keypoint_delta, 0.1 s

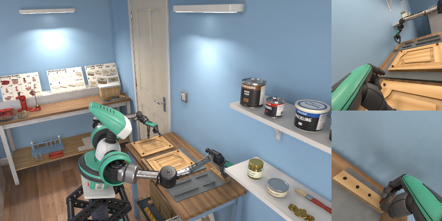R 364 1035 1394, 0 100 1, 88 0 47, 6, tips 16 37 125, 23 58 125, 6 57 125, -10 42 57, -22 41 52. L -116 980 1853, 21 91 -36, -87 34 35, 72, tips 15 12 123, 15 -105 124, 6 -44 74, -10 -40 66, -21 -40 59. Base. Camera 1089, -1 38 93, 100 2 0

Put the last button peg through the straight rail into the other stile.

R500491500506499503496499498t498506498i499499499m500495498r499500499l500500500 L500500500504499498496502502t500499500i500500500m500500500r500500500l500500500 B500500500
